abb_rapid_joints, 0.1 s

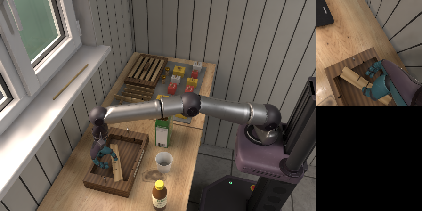R joints -20 73 9 20 0 82 -6, 667 296 81, -51 -14 -85, 72 48 -50, 34, tips 15 22 125, 24 71 125, 6 72 126, -10 40 66, -22 39 59. Torso joints 681. Base. Camera 284 886 1052, 20 -70 -69, -96 -27 -1
MoveAbsJ [-20.3,73.0,9.2,19.5,0.3,82.0,-6.1], vmax, fine, tool0;
g_MoveTo 34.4;
Set_thumb [15.1,22.0,124.6];
Set_index [24.0,71.0,125.2];
Set_middle [6.3,71.8,125.6];
Set_ring [-10.3,40.1,66.0];
Set_little [-21.6,38.7,59.3];
Set_torso [680.9];
Set_base [0.0,0.0,0.0];

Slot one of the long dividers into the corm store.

MoveAbsJ [-19.8,73.8,9.8,20.7,1.0,82.1,-6.8], vmax, fine, tool0;
g_MoveTo 34.0;
Set_thumb [15.1,21.8,124.6];
Set_ring [-10.3,40.2,66.2];
Set_little [-21.4,38.7,59.3];
Set_base [0.0,-0.1,0.0];
